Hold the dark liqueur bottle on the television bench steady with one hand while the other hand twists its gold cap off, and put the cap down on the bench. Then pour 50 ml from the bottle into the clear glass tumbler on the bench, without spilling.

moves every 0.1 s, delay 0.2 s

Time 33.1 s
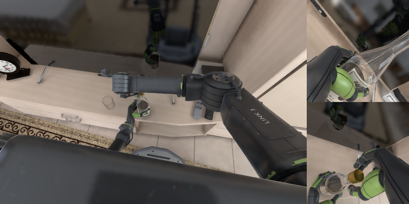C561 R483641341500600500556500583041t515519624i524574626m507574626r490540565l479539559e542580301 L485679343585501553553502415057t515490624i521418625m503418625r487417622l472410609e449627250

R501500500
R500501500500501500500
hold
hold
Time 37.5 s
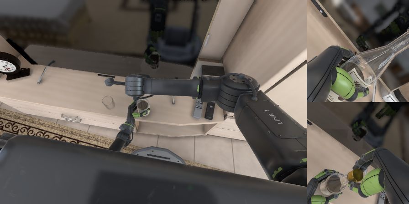C561 R483640341499600500515500599023t519528624i524567626m506564625r490543556l478542551e554581301 L485679343584501554554501416057t515490624i521418625m504418625r486416621l471411609e449627249

R500500500500493500500t490522492m500494497
R501500500500491500500t491524491i499486496m500493497
R500500500500490500500t501521493i498485496 Lm500516496r501508499l500502501
R500500500500490500500t508517495i498484495m500494498
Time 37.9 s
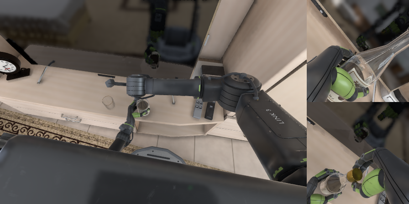C561 R483640341500600500508500600016t505533622i524567625m506562624r490543556l478542551e556580302 L485679343584501554554501416057t515489624i521418625m504417625r486416621l472411609e449627249

R500501499500490501500t510506500i498490498m500500501
R500501499500490501500t510504500i498491498m500503502 Ll501501500
R500501499500490500500t509504500i498492498m500504502
R500501499500492500500t509502500i498493498m500501500
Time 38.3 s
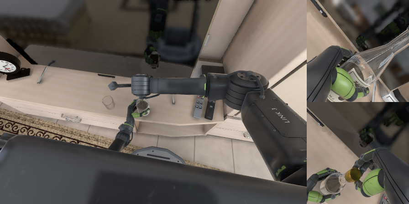C561 R483640341499600500493500600013t507535622i524566626m506559624r490543556l478542551e560579302 L485679343585501553553501415057t515489624i521418625m504417625r487416621l472411609e449627249

Rt508501501i499494499 Ll500502500
Rt508500501i499495499m500501500r500500501l501500501
Rt507500501r500499502l501499502
Rt506500500i499496499m500502501r500499503l501499503
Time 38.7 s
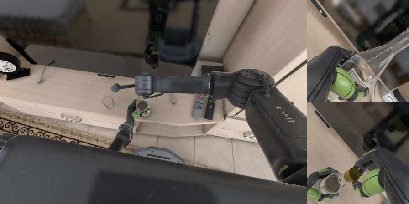C561 R483640341500600500486500599017t510531623i524566626m506561624r490543556l478542551e561578302 L484679343585501553553501415057t515489624i521418625m504417625r487416621l472413609e448627249

Rt502501500i500498500m500501500r500500501l500500501 Ll500502500
Rt499501500i501500500m500499500r500501498l500500499
Rt499499500i500502500m500501500r500500498
Rt500497500i500504500m500503500r500500498l500501499 Ll500503501
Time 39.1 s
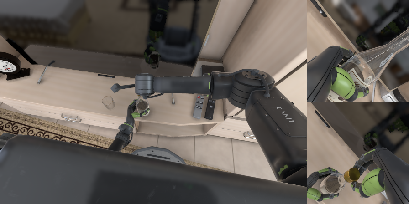C561 R483640341500600500486500599020t510530624i524566626m506563624r490543558l478541553e562578302 L484679343585501553553502415057t515489624i521418625m504417625r487416621l472413609e448627249

Rt502489500i499510499m500511500r500499501l500500501
Rt505480500i499518499m500518501r500499504l500499504
Rt505483500i500513500
Rt503491500i500506500m500509500l500500503 Ll500502500
